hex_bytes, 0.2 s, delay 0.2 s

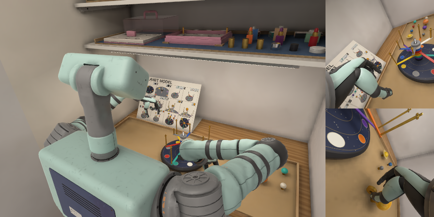R 184 691 641, 24 93 -29, 77 0 63, 14, tips 13 20 104, 13 58 105, 6 36 62. L -83 542 946, 8 98 -15, -89 0 -46, 32, tips 13 -9 105, 13 -69 105, 5 -36 63. Base. Camera 737, -3 48 88, 100 6 0

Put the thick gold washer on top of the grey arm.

7F680283980680A7FDD2B8008008008008008008008008008008008008008008009B6800800800800800800800800800800800800
